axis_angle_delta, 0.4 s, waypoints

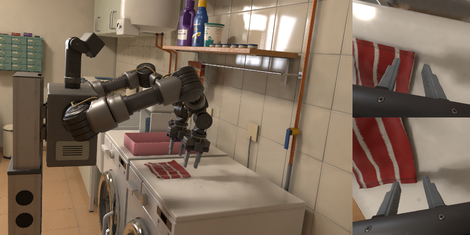R 544 -113 907, -13 8 -99, 99 -1 -14, 40. L 540 67 907, -13 -5 -99, 99 -1 -13, 40. Base. Camera -46 -1429 1375, 35 92 -18, 94 -34 8

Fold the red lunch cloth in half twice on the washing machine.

right position: 1.0 0.2 2.1; rotation: -0.26 0.05 -0.97 24.8; gripper: 4.2
left position: -3.9 -0.8 2.6; rotation: 0.03 -0.29 -0.96 25.6; gripper: 4.3
base: 0.0 0.0 0.0
